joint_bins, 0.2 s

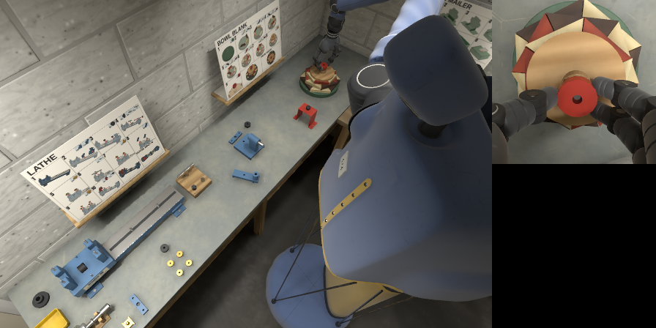R joints 68 121 -110 88 -51 12 29, 49 -1009 993, 0 0 -100, 87 50 0, 33, tips 0 -27 175, 15 28 178, -15 29 178. Torso joints 914. Base. Camera 370 380 2106, 4 -53 -84, -100 -8 0

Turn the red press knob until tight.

138 130 127 128 120 124 176 30 128 128 128 128 128 128 128 128 128 128 128 128 128
